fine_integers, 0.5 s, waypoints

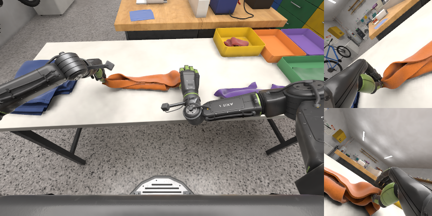R 574 -93 71, 82 2 -58, 58 1 82, 30, tips 15 24 124, 21 69 125, 4 69 126, -12 70 122, -27 71 109. L 565 269 72, 17 2 -99, -98 -11 -17, 0, tips 15 -37 125, 21 -50 126, 4 -48 125, -13 -47 121, -28 -49 109. Base. Head 0 55. Camera 95 1 511, 57 0 -82, 0 -100 0
57428,-9295,7058,16301,16693,8672,2991,1500,2429,12444,2089,6931,12549,361,6908,12577,-1241,6985,12164,-2743,7149,10919,56469,26899,7190,-22450,20010,-1704,0,1531,-3713,12521,2052,-5017,12551,419,-4822,12490,-1281,-4670,12149,-2798,-4905,10893,0,0,0,-12,9614

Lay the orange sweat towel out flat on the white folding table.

58248,-9336,7030,16301,16686,8678,2992,1516,2395,12479,2086,6938,12548,364,6916,12574,-1238,6992,12161,-2799,7181,10968,56470,26901,7193,-22449,20012,-1705,0,1618,-5475,11923,1967,-3932,12227,446,-4538,12341,-1281,-4664,12149,-2790,-4902,10893,-1,6,0,-16,9613
